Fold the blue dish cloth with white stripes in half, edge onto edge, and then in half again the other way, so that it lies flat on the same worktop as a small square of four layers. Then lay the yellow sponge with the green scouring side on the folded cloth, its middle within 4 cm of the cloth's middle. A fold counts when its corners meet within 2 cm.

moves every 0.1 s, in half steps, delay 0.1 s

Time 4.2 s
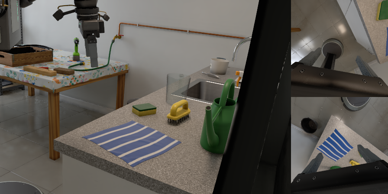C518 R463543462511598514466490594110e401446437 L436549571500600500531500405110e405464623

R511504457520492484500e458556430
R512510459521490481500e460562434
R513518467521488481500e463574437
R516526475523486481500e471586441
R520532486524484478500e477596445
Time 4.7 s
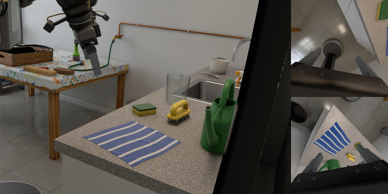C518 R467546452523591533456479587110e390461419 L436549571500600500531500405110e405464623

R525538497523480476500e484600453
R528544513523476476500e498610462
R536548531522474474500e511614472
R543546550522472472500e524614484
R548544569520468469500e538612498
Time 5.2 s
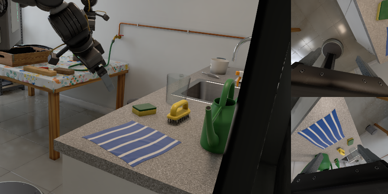C518 R474556454532576557434475571110e388488408 L436549571500600500531500405110e405464623

R553536589517464466500
R557528609516460464500e568598526
R558518623514460463500e577582539
R559504638510458460500e587568553
R554496646506456459500e593554565
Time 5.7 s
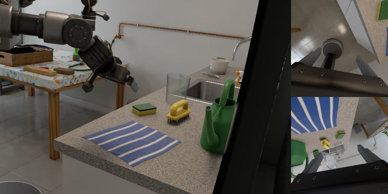C518 R488564480529556578409491541110e402514413 L436549571500600500531500405110e405464623

R545490650501454459500e593534574
R533490648496454461500e595512579
R521496640488454464500e590498585
R510506622481454467500e584476586
R501514604473454468500e578462586
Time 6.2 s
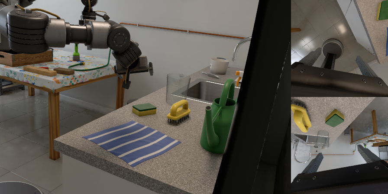C518 R498563517512552585403524499110e427521432 L436549571500600500531500405110e405464623

R496520579465458471500e565452580
R495520555460458473500e555440582
R498514533458460473500e548428576
R502506512456464474500e536424572
R506500493455468479500e528422568
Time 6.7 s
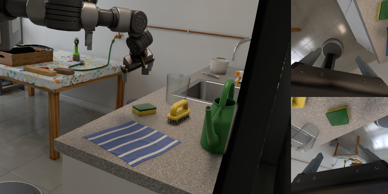C518 R498567533499575566421539453110e444508453 L436549571500600500531500405110e405464623

R506496476455474483500e520426563
R505488464456480487500e511430551
R504482454460486490500e505430545
R503482445462490495500e501436540
R502480444464496497500e498446535
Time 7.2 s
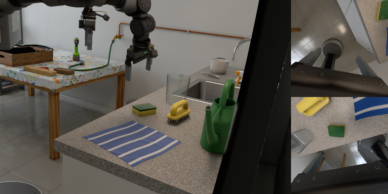C518 R499565525499594533437525427110e448490467 L436549571500600500531500405110e405464623

R500478444470500499500e496452527
R496478446472502500500e493456522
R498478449477504500500e492460518
R496480456478504500500
R496482463483504500500
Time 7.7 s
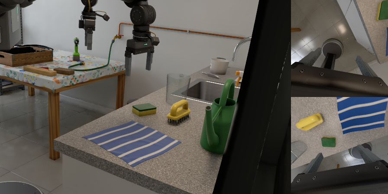C518 R499560511500600509437507423110e447477473 L436549571500600500531500405110e405464623

R497484471487504501500
R499490481491504499500
R498494490
R499498496498500501500
hold
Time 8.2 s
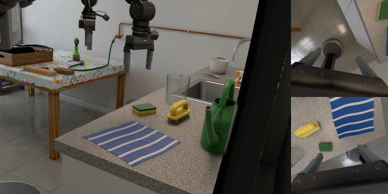C518 R499557505500600500435501424110e446474475 L436549571500600500531500405110e405464623

hold
hold
R498504501 L498502501
R498512501e497506503 L498512501e500512500
R500526500e497520503 L500526500e500526500
R500538500e499536503 L500540500e500540500
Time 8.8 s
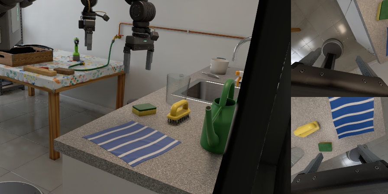C518 R499558505500600500435500424110e446474475 L436550571500600500531500405110e405465623

R502548499e502546499 L500548500e502546499
R500556500e502550499 L500556500e504552500
R500550500e502548499 L500550500e503548501
R500544500e500544500 L500544500e500544500
R500540500e500544500 L500542500e500542500
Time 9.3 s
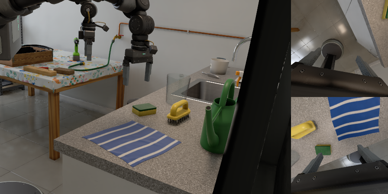C518 R499570505500600500435500424110e446485475 L436563571500600500531500405110e406477623

R498540501e500542500 L498540501e500542500
R498540501e500542500 L500540500e500542500
R500542500e500542500 L500542500e500542500
R500544500e501544502 L500544500e500542500
R500542500e501542502 L498540501e498540501
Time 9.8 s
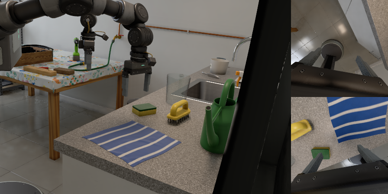C518 R499581505500600500435500424110e446496475 L436573571500600500531500405110e406488623

R498542501e500542500 L498542501e498542501
R498542501e500544500 L500544500e500544500
R500542500e500544500 L500544500e500544500
R500540500e501542502 L500540500e500542500
R500532500e499536503 L500532500e498536501
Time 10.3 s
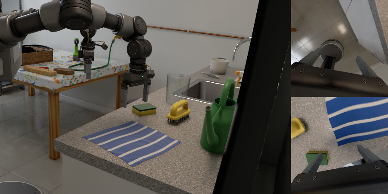C518 R499592505500600500435500424110e446507475 L436585571500600500531500405110e405499623

R500520500e499526503 L500518500e496524500
hold
L498500501
R498498501
hold
